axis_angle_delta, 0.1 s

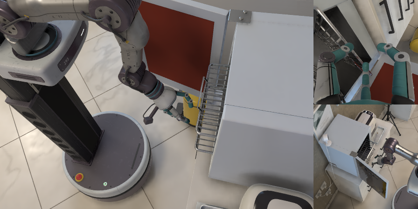R 487 -20 149, 64 -3 -77, -38 85 -35, 51, tips 0 -33 124, 27 16 124, -28 16 124. Camera 577 -410 890, -22 47 -86, 96 25 -10

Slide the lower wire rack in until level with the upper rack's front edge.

position: -4.3 0.0 0.6; rotation: -0.45 0.78 -0.43 0.1; gripper: 11.5; thumb: 0.0 -3.4 -0.1; index: 2.9 1.7 -0.1; middle: -2.9 1.7 0.0
